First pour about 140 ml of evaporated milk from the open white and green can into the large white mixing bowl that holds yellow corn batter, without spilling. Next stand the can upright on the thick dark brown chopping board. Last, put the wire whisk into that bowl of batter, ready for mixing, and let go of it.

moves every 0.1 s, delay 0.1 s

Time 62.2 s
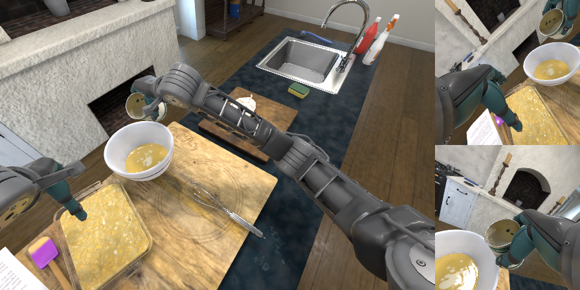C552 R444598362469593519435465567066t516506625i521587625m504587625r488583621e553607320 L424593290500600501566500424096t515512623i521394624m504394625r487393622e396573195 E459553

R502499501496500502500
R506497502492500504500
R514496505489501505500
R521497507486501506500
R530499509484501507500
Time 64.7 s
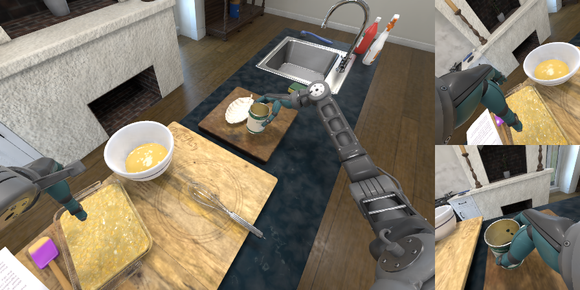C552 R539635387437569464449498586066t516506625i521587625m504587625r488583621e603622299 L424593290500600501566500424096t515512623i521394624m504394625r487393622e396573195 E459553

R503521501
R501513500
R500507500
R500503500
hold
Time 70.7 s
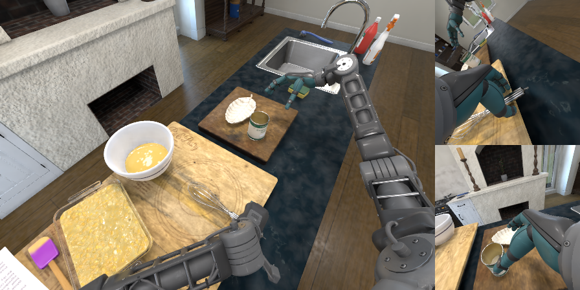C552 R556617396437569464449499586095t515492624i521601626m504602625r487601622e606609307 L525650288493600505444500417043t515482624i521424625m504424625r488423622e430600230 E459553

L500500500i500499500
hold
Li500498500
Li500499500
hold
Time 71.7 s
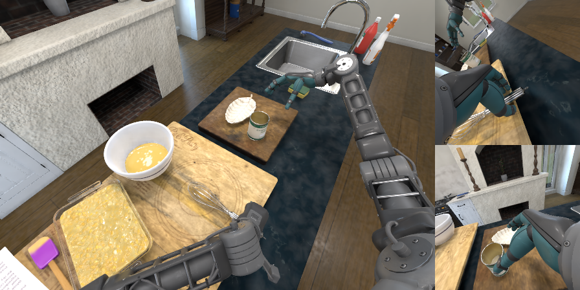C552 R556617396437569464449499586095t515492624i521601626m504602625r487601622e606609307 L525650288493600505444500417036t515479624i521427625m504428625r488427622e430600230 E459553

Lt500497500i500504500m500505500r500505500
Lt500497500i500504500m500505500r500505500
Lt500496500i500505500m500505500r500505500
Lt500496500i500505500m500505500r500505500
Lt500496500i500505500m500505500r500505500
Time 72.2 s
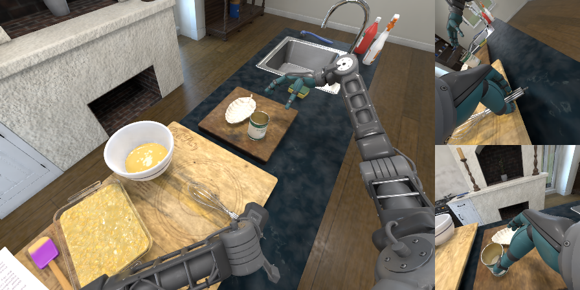C552 R556617396437569464449498586095t515492624i521601626m504602625r487601622e606609307 L525650288493600505444500417026t515475624i521432625m504435625r488434622e430600230 E459553

Lt500496500i500505500m500505500r500505500
Lt500501500i500505500m500505500r500505500
Li500505500m500500499r500505500
Li500505500r500506500
Li500506500m500498500r500501500
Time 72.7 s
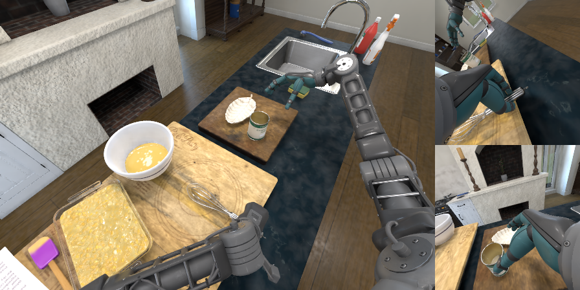C552 R556617396437569464449498586095t515492624i521601626m504602625r487601622e606609307 L525650288493600505444500417019t515474625i521440626m504440626r488441622e430600230 E459553

Lt500497500i500501500r500502499
Lt501486497i500505497m500503499r500503499
Lt502475493i499511495m500507498r500503499
Lt503468488i499517492m500508496r501505498
L500495500t502471489m500506497r501506498
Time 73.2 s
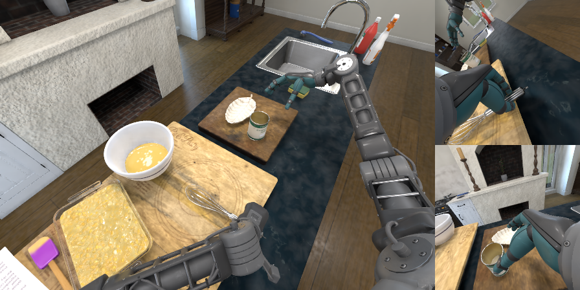C552 R556617396437569464449499586095t515492624i521601626m504602625r487601622e606609307 L525650288493600505444500417016t516472624i521441625m504441625r487443622e430600230 E459553

L500485500t502470488i499519492m500507497
L499472502500500499500t501471489
L499461504499499499500
L498455507498497498500
L497452511498496496500e499471509
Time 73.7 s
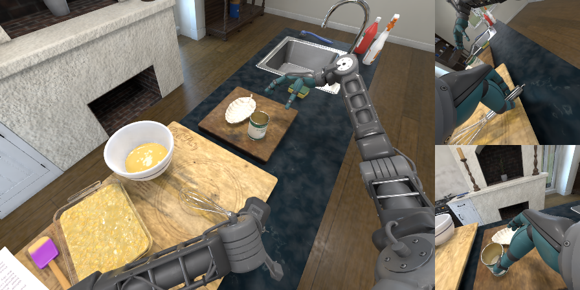C552 R556617396437569464449498586095t515492624i521601626m504602625r487601622e606609307 L525637289494600504445500416014t516471624i518441625m503443624r488446621e429594232 E459553

L495451516497494495500e495454510
L492451520497493495500e496444509
L489453524496492494500e495441504
L486456526496491493500t500471489i502520492e496444499
L482459528497491492500e497456496
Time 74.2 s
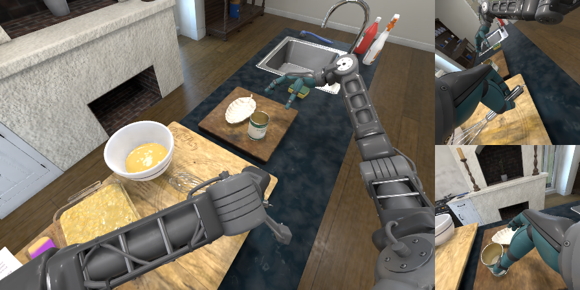C552 R556617396437569464449498586095t515492624i521601626m504602625r487601622e606609307 L521611299504600497455499410014t516471624i518441625m503443624r488446621e427566235 E459553

L479463531497491492500e497477496
L476468532497491492500e497493497
L473473533498491492500t499470488i498518493e497500498
L469477534498491492500e499502500
L466481535498491492500e500501500
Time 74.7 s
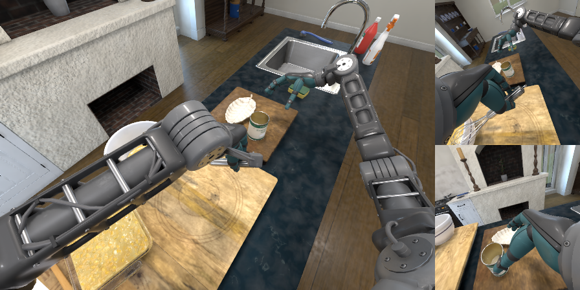C552 R556617396437569464449498586095t515492624i521601626m504602625r487601622e606609307 L511595314519598494469500405015t516472624i522442626m503442624r488445622e426561234 E459553

L465485535499492493500
L463488535499492493500e502499501
L464493532499493494500e503490501
L468496528500494495500e504484501
L474499522500495496500e505487502
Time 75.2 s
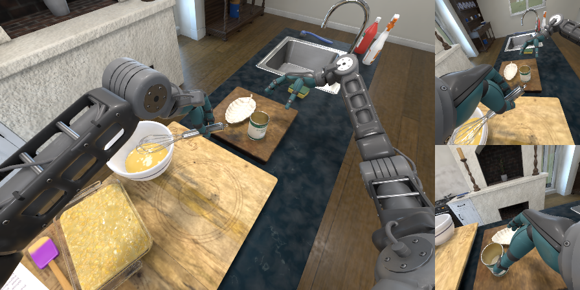C552 R556617396437569464449498586095t515492624i521601626m504602625r487601622e606609307 L492587332533594494484500401015t516471624i521442626m503442624r488445622e427559234 E459553

L481499515500497498500e504492501
L488500509500498499500e503497502
hold
L499500501
hold
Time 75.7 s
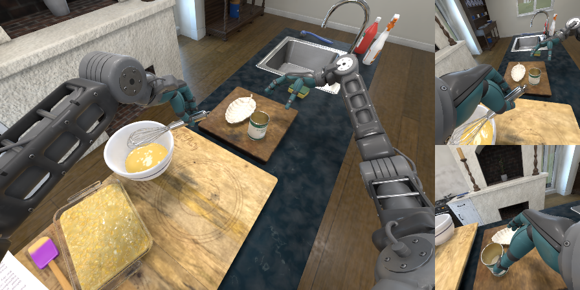C552 R556617396437569464449499586095t515492624i521601626m504602625r487601622e606609307 L484587340537593495489499401015t516471624i521442626m503442624r488445622e429556235 E459553

hold
L496509502500500498500
L490519504500500495500
L482526506500500491500
L477528507500500489500
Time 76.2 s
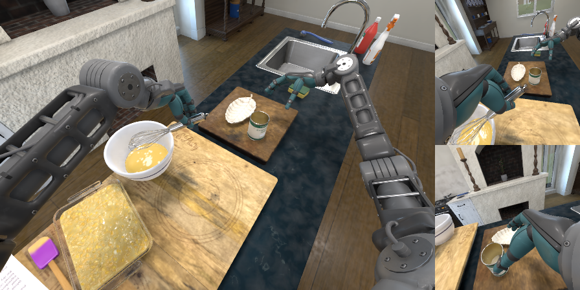C552 R556617396437569464449499586095t515492624i521601626m504602625r487601622e606609307 L482591341540591495489500401015t516471624i521442626m503442624r488445622e427560234 E459553

L477531508500500490500
L480531507500500493500
L484528505
L489523504500500499500e502511500
L493516503e502502502
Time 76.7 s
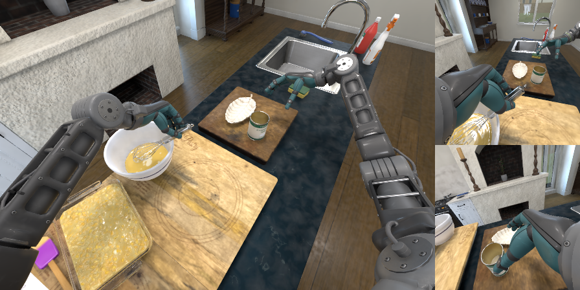C552 R556617396437569464449499586095t515492624i521601626m504602625r487601622e606609307 L471606344553584495489501401015t516471624i521442626m503442624r488445622e426574234 E459553

L495511502t498470489i498519492m501506498e501499501
L497506501e500500500
L498504501e500498499
hold
hold
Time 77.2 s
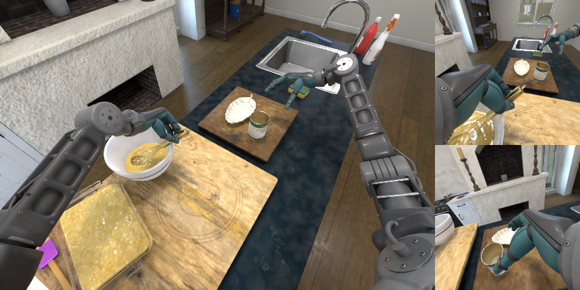C552 R556617396437569464449499586095t515492624i521601626m504602625r487601622e606609307 L469612345554584495489501401015t514471624i517442625m504442625r487445622e426575234 E459553

hold
hold
hold
hold
hold
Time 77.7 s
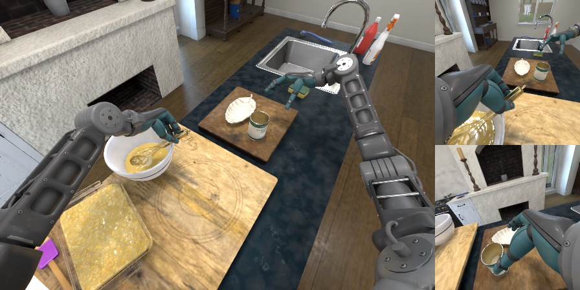C552 R556617396437569464449499586095t515492624i521601626m504602625r487601622e606609307 L469612346554584495489502401015t514471624i517442625m504442625r487445622e426575234 E459553

hold
hold
hold
hold
Lt500470488i503520491
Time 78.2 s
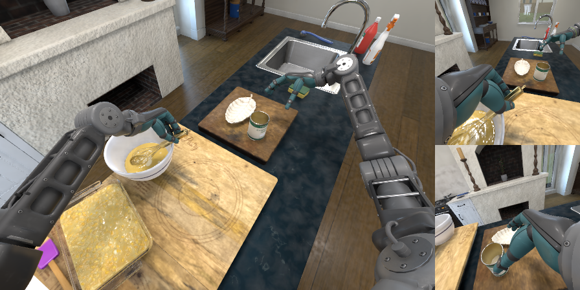C552 R556617396437569464449499586095t515492624i521601626m504602625r487601622e606609307 L469612346554584495489502401015t514471624i517442625m504442625r487445622e426575234 E459553

hold
Li500519492
Lt501469488i495514494
hold
Lt503469488i497516493m500505497
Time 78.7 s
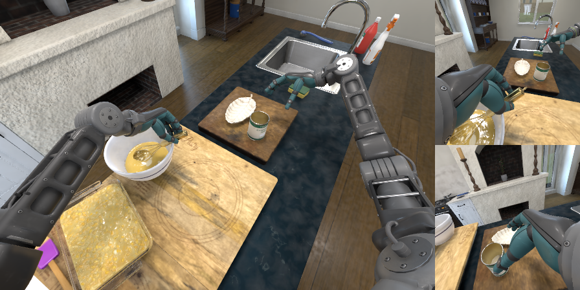C552 R556617396437569464449499586095t515492624i521601626m504602625r487601622e606609307 L469612346554584495489502401015t513472624i523443625m504442625r487444622e426575234 E459553

hold
hold
hold
Li500519493m501506498
hold
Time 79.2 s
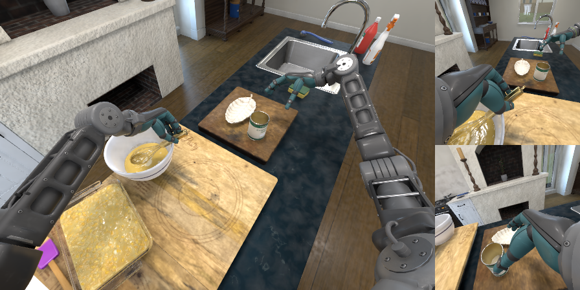C552 R556617396437569464449499586095t515492624i521601626m504602625r487601622e606609307 L469612346554584495489502401015t513472624i520442625m504442624r487444622e426575234 E459553

hold
hold
Lt504470489i498518492
Lt503473491i498516493m500505498r500504498
Lt501487497i500508497m500502499r500502499
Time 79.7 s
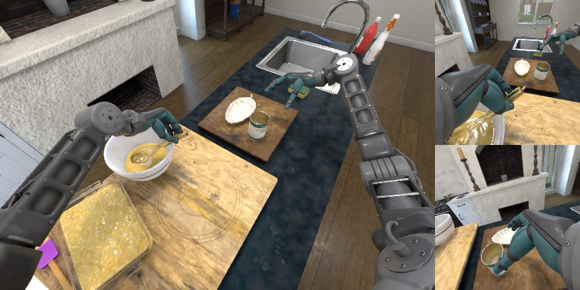C552 R556617396437569464449499586095t515492624i521601626m504602625r487601622e606609307 L469612346554584495489502401015t513472624i521442626m504442625r487444622e426575234 E459553

Lt500501500i501500500m500499500r500499500
Lt500502500i501498500m500497500r500497500
Lt500504499i500496500m500495500r500495500
Lt500510499i500485499m500487500r500484500
Lt501509500i500485499
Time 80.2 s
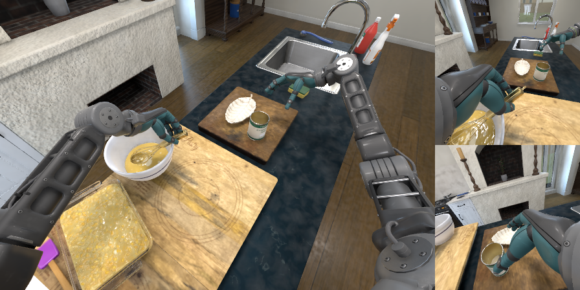C552 R556617396437569464449499586095t515492624i521601626m504602625r487601622e606609307 L469612346554584495489502401021t513475624i521439626m504439625r487441622e426575234 E459553

Lt501503500i500491499m500492500r500489500
Lt501498500
L496493500t501497500
L490482501
L485469501m500499501
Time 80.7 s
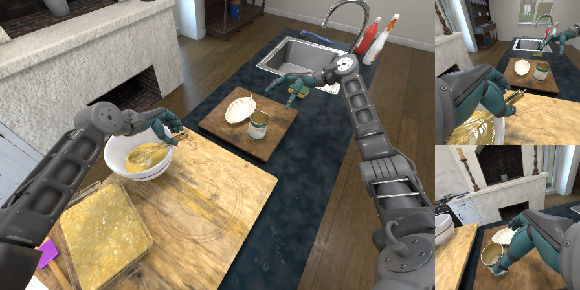C552 R556617396438569464449499586095t515492624i521601626m504602625r487601622e606609307 L468611346554584495489501401039t514480624i521426625m504427625r487426622e426574234 E459553

L484459502
L485451502e506473504
L487448501e508467503
L490452500e510470504
L494460500e512478505
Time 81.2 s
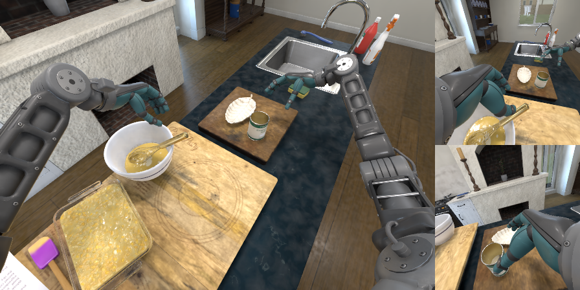C552 R556617396437569464449498586095t515492624i521601626m504602625r487601622e606609307 L460589346554584495489501401039t515480624i521426625m504426626r487426622e428562235 E459553

L497476500
L499490500
hold
hold
hold
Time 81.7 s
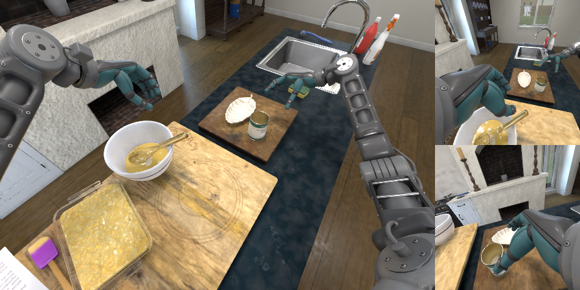C552 R556617396437569464449499586095t515492624i521601626m504602625r487601622e606609307 L459577346553584495489501401039t515480624i521426625m504426626r487426622e432556237 E459553

hold
hold
hold
hold
hold
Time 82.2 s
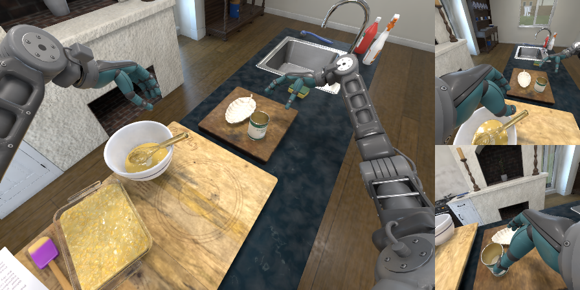C552 R556617396437569464449498586095t515492624i521601626m504602625r487601622e606609307 L459578346553584495489501401039t515480624i521426625m504426626r487426622e432556237 E459553

hold
hold
hold
hold
hold
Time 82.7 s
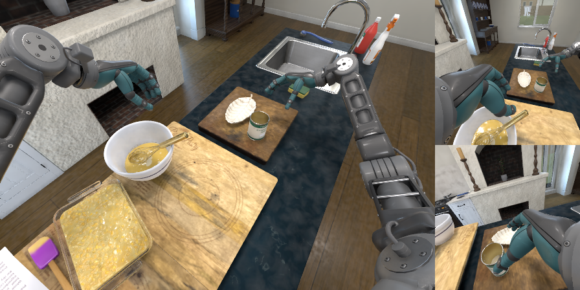C552 R556617396437569464449499586095t515492624i521601626m504602625r487601622e606609307 L459578346554584495489501401039t515480624i521426625m504426626r487426622e432556237 E459553

hold
hold
hold
hold
hold
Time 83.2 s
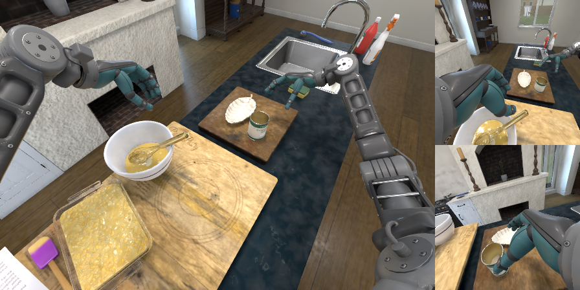C552 R556617396437569464449499586095t515492624i521601626m504602625r487601622e606609307 L459578346554584495489501401039t515480624i521426625m504426626r487426622e432556237 E459553

done
